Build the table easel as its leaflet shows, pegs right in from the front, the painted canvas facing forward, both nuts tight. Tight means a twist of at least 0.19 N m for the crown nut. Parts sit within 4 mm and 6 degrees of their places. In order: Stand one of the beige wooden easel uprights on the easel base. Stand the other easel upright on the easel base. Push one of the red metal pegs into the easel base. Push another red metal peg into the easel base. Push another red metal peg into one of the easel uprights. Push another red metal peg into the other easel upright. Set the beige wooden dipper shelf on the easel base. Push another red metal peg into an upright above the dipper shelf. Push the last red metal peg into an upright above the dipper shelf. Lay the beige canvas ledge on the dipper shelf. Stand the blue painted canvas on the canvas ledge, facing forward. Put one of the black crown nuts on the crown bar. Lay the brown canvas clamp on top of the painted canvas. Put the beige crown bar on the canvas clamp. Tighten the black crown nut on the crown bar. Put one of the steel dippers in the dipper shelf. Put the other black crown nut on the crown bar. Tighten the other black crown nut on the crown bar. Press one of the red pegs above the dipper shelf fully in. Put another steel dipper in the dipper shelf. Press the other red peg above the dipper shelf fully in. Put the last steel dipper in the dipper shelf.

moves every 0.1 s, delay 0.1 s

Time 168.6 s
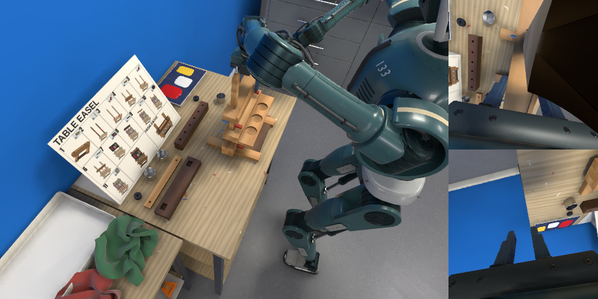C555 R551695502438574526461501408028e645624521 L524673438500600500592500462054e527590368

L500505500
L500505501
L500505501
L500505500
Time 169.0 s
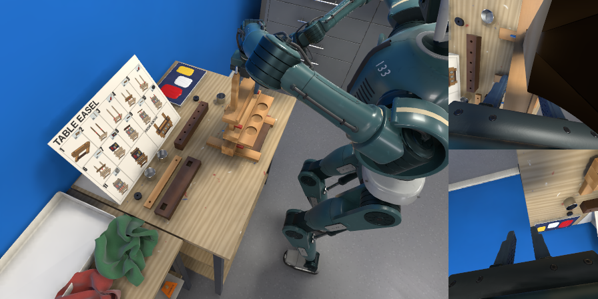C555 R551695502438574526461501408028e645624521 L524676438500600500592500462054e526592368

L500505500
L500505500
L500505500
L500506500
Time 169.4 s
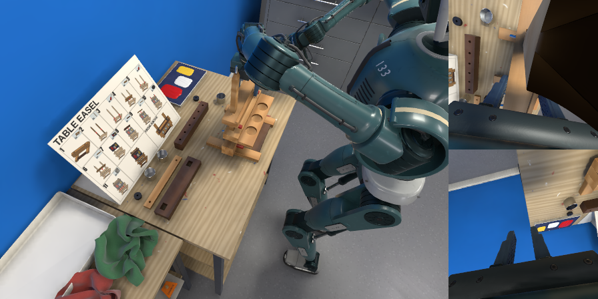C555 R551695502438574526461500408028e645624521 L524678438500600500592500462054e526593369

L500506500e501500503
L500505501
L500504501500500501500
L500505501
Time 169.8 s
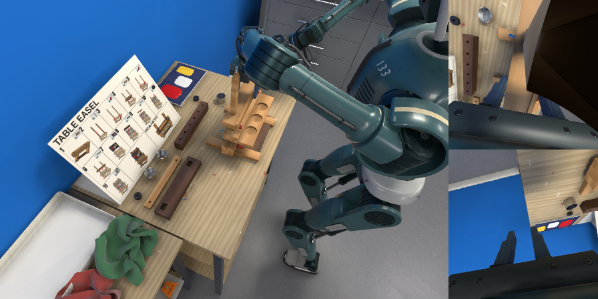C555 R551695502438574526461501408028e645624521 L524681438500600500592500462054e526594370

L500505500
L500505500
L501505500
L501505500
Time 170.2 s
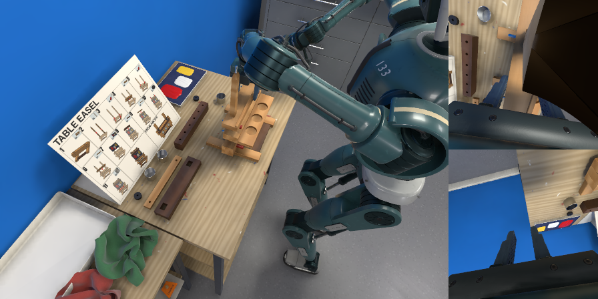C555 R551695502438574526461501408028e645624521 L524683438500600500592500462054e526595370

L501505500
L500505500
L500505500
L499504500
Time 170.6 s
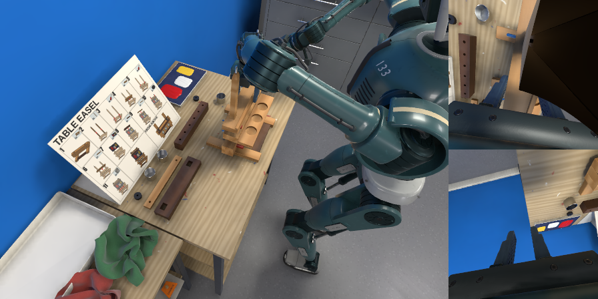C555 R551695502438574526461501408028e645624521 L524685438500600500592500462054e526596371

L499503500
L500503500
L500503500
L500502500
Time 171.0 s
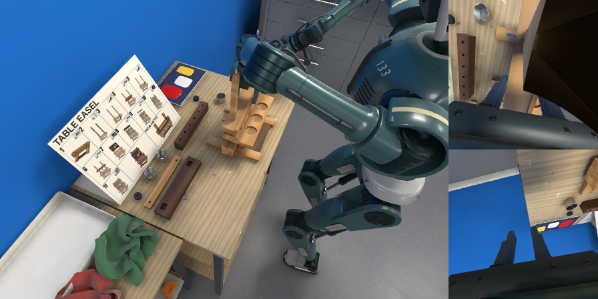C555 R551695502438574526461500408028e645624521 L524688438500600500592500462054e525598371

L500502500
L500502500
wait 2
L500502500500500500516
L500501500
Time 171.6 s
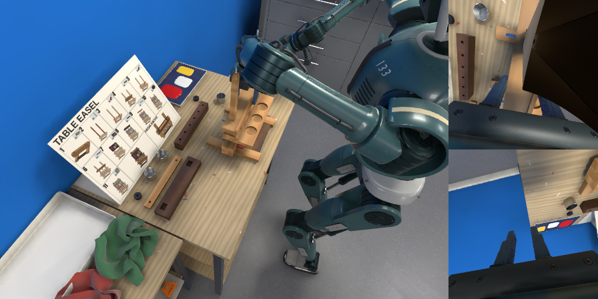C555 R551695502438574526461501408028e645624521 L524688438500600500592500462054e525598371

hold
hold
hold
hold
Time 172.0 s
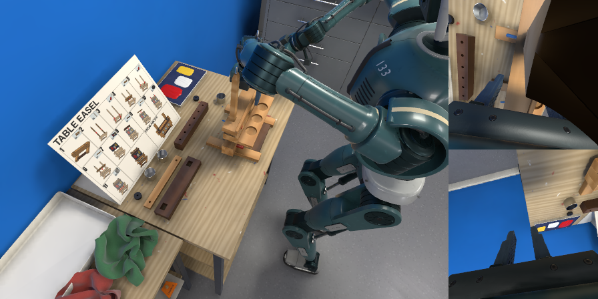C555 R551695502438574526461500408028e645624521 L524688438500600500592500462070e525598371

hold
L500496500
L501491500
L504485498e503488497
L510481496e504483495
L521480492e505480492
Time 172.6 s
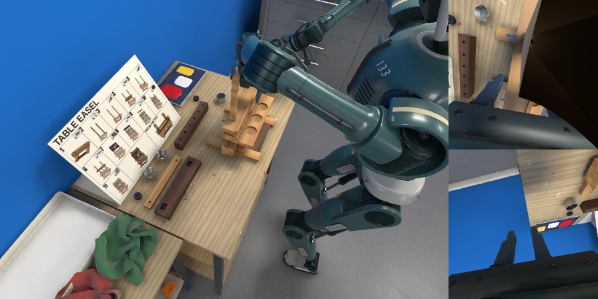C555 R551695502438574526461500408028e645624521 L525683437499600500592501462070e526593370

L531482486e505478490
L536484481e506476488
L535485476e506476486
L524487469e503479477
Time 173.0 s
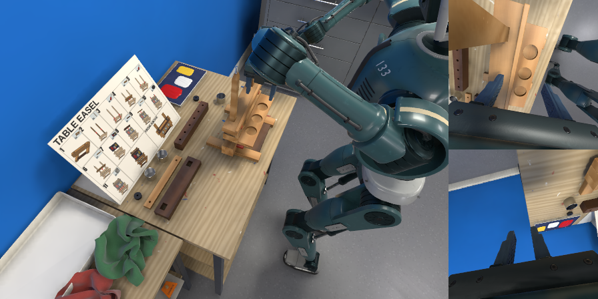C555 R551695503438574526461500408028e645624521 L536676432499600500592501461070e528586366

L511486462e500482467
L500485456e498485457
L493485452e499488450
L490488451e500492448
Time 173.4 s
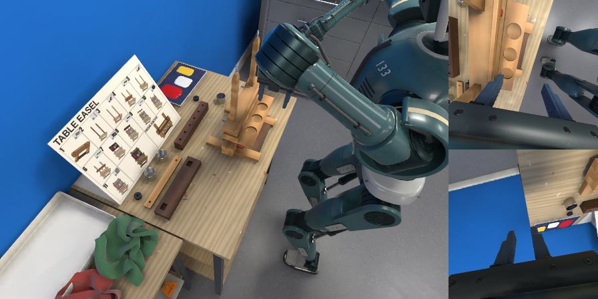C555 R551695502438574526461500408028e645624521 L543670416499600501592501462070e529577353

L488490452e501496448
L484494453
L482498453e497518442
L481500455e496531441
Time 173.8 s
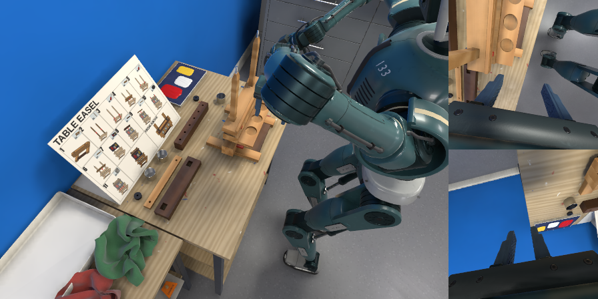C555 R551695503438574526461500408028e645624521 L538666396499600501592501462070e529575329

L482500459e500533446
L487500470e503527461
L492501481
L496501491
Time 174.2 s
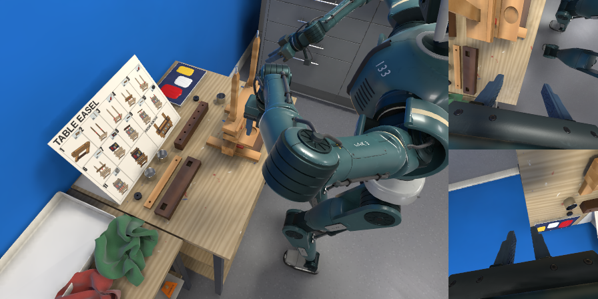C555 R551695502438574526461500408028e645624521 L531666379500600501592501462070e529588306

hold
hold
hold
hold
B499497502
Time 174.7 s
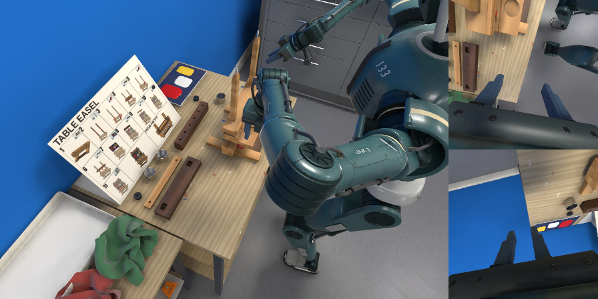C555 R551695503438574526461500408028e645624521 L530666376500600500592501461070e530589304

B497494504
B496491507
B495488509
B494485511
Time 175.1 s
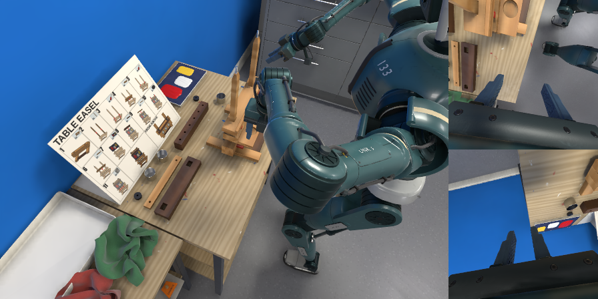C555 R551695503437574526462501407028e646624523 L532666377500600500593500463070e533589304

B492482513
B491480515
B490477516
B490475518
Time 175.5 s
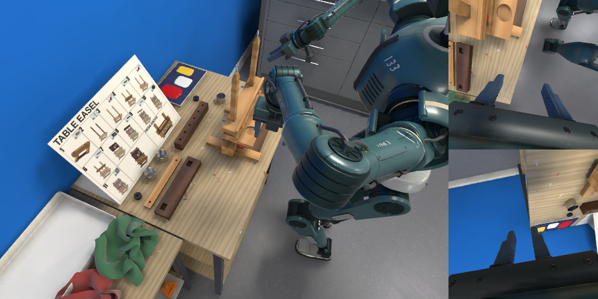C555 R552695506437574523466501406028e646624529 L538666379500600500594500466070e542589307

B489472520
B488470522
B487468524
B486467525
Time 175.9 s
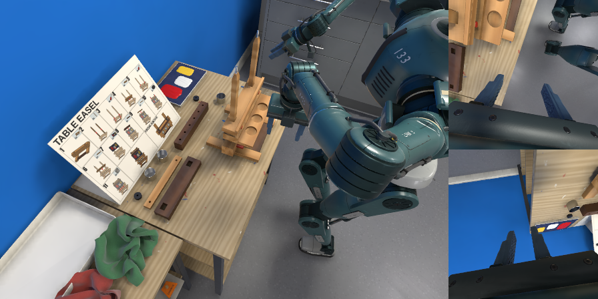C555 R555695511435574519473501404028e647624542 L549666383500600500596500473070e560589312

B485465525
B485463526
B485462528
B484462529
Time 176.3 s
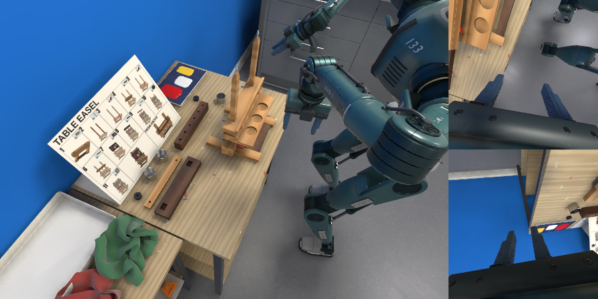C555 R557695517434574514480501402028e646624555 L561666389499600500598501480070e578589319

B484461529
B484460529
B484460529
B483460529
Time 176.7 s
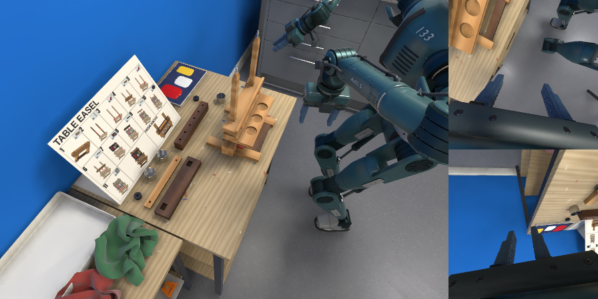C555 R559695523433574508489501401028e644624569 L574666396499600500599501489070e597589328

B483460529
B484460529
B485461528
B485463527
